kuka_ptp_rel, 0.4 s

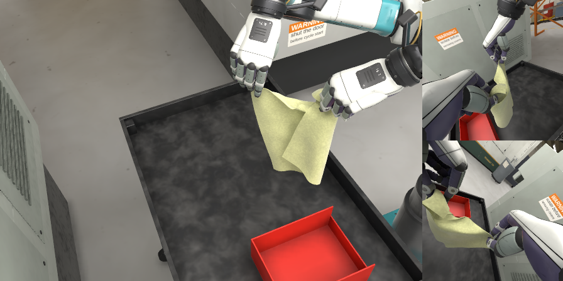R joints 107 34 -57 86 86 -93 2, 583 -111 1173, 8 -10 -99, 67 74 -2, 0, tips 17 48 121, 21 61 122, 4 50 124, -13 50 120, -28 52 107. L joints 113 36 -66 117 81 -85 79, 470 -9 1159, 3 -33 -94, -98 18 -9, 0, tips 19 -54 119, 16 -69 122, 6 -37 83, -8 -29 64, -17 -31 57. Torso joints 304. Camera 853 438 1698, -19 -64 -74, -93 36 -8

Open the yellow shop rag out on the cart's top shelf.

R: PTP_REL {A1 4.29, A2 -0.61, A3 -1.89, A4 4.81, A5 -4.43, A6 -2.33, A7 -13.26}
L: PTP_REL {A1 -3.73, A2 -2.31, A3 -0.45, A4 6.15, A5 -6.85, A6 2.63, A7 18.70}
